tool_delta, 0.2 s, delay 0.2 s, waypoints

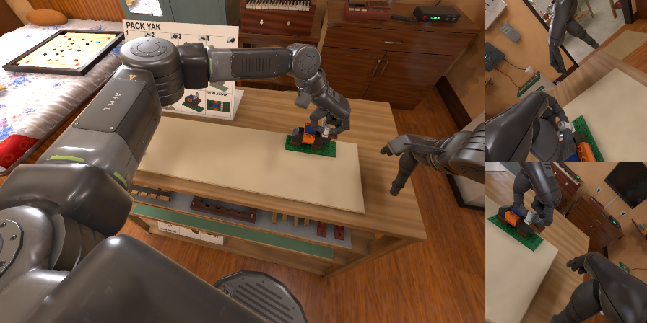R 342 422 276, 0 100 0, 24 0 97, 96, tips 15 -12 123, 21 106 124, 4 106 125, -13 107 122, -28 104 102. L 223 430 411, 4 100 1, -97 4 24, 4, tips 18 -33 107, 18 -59 108, 7 -45 63, -10 -43 56, -22 -41 51. Base. Head 28 50. Camera 533, -3 81 59, 100 4 0

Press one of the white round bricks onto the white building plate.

R499500500500500501500t500500500 L500500503500500500496t500495498i501507496m500500500r500500500l501500501 B500500500 E499496
